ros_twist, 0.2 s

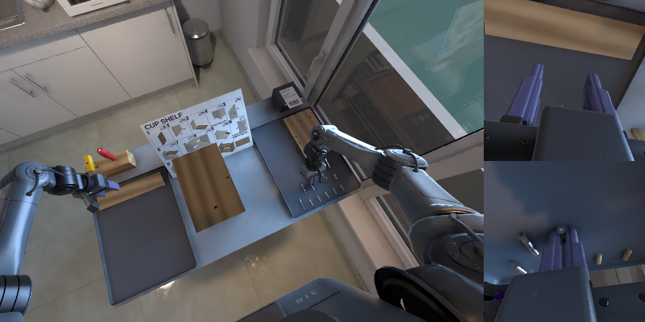R 281 -404 21, -42 0 -91, -1 -100 0, 6. L 558 384 171, 4 -6 -100, 1 -100 6, 47. Base. Camera 209 -21 965, 30 -13 -94, -40 -92 0

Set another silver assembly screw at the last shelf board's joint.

right_twist: {linear: {x: 0.001, y: -0.001, z: 0.010}, angular: {x: 0.00, y: 0.00, z: 0.00}}
right_gripper: {position: 0.005}
left_twist: {linear: {x: 0.000, y: 0.000, z: 0.000}, angular: {x: 0.00, y: 0.00, z: 0.00}}
left_gripper: {position: 0.047}
cmd_vel: {linear: {x: 0.000, y: 0.000}, angular: {z: 0.00}}
